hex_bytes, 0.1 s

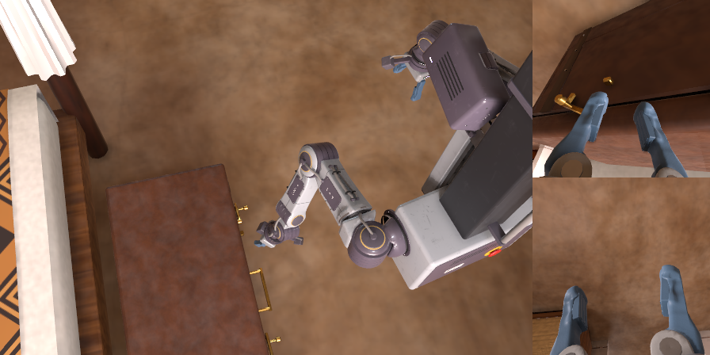R 365 1186 840, -11 99 4, -43 -8 90, 72. L 5 1714 621, -40 90 18, -43 -1 -90, 27. Base. Camera 2131, 1 90 44, 100 -1 0

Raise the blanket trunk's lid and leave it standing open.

8008008008008008000008968817D07858389649F7800800800
